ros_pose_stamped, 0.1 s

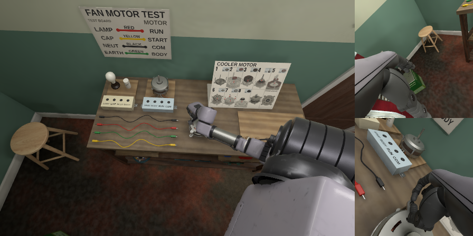R 351 -452 77, 0 2 -100, 82 -58 -1, 0, tips 15 36 108, 22 55 110, 5 45 62, -12 43 55, -28 40 51. L 265 414 198, 0 0 -100, -99 -14 0, 96, tips 15 12 123, 26 -105 124, 5 -106 125, -16 -106 122, -40 -102 103. Base. Head -57 65. Camera 193 -51 953, 23 -35 -91, -84 -54 0
right_pose: {position: {x: 0.3507, y: -0.4524, z: 0.0767}, orientation: {x: -0.888, y: -0.460, z: -0.002, w: 0.008}}
right_gripper: {position: 0.0000}
right_thumb: {thumb_x: 0.0153, thumb_y: 0.0356, thumb_z: 0.1084}
right_index: {index_x: 0.0215, index_y: 0.0546, index_z: 0.1096}
right_middle: {middle_x: 0.0050, middle_y: 0.0449, middle_z: 0.0622}
right_ring: {ring_x: -0.0118, ring_y: 0.0426, ring_z: 0.0553}
right_little: {little_x: -0.0276, little_y: 0.0395, little_z: 0.0510}
left_pose: {position: {x: 0.2653, y: 0.4145, z: 0.1976}, orientation: {x: 0.755, y: -0.656, z: -0.002, w: 0.000}}
left_gripper: {position: 0.0960}
left_thumb: {thumb_x: 0.0150, thumb_y: 0.0120, thumb_z: 0.1231}
left_index: {index_x: 0.0259, index_y: -0.1055, index_z: 0.1244}
left_middle: {middle_x: 0.0050, middle_y: -0.1062, middle_z: 0.1253}
left_ring: {ring_x: -0.0161, ring_y: -0.1063, ring_z: 0.1217}
left_little: {little_x: -0.0397, little_y: -0.1020, little_z: 0.1032}
base: {forward: 0.0000, left: 0.0000, turn_left: 0.000}
head: {pan: -0.995, tilt: 1.134}

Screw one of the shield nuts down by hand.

right_pose: {position: {x: 0.3485, y: -0.4529, z: 0.0757}, orientation: {x: -0.975, y: -0.223, z: 0.000, w: 0.003}}
right_thumb: {thumb_x: 0.0164, thumb_y: 0.0432, thumb_z: 0.1042}
right_index: {index_x: 0.0205, index_y: 0.0468, index_z: 0.1048}
right_ring: {ring_x: -0.0115, ring_y: 0.0418, ring_z: 0.0559}
right_little: {little_x: -0.0274, little_y: 0.0396, little_z: 0.0509}
left_pose: {position: {x: 0.2654, y: 0.4142, z: 0.1975}, orientation: {x: 0.755, y: -0.656, z: -0.001, w: 0.001}}
left_thumb: {thumb_x: 0.0150, thumb_y: 0.0119, thumb_z: 0.1231}
left_index: {index_x: 0.0259, index_y: -0.1054, index_z: 0.1244}
base: {forward: -0.0001, left: 0.0000, turn_left: 0.000}
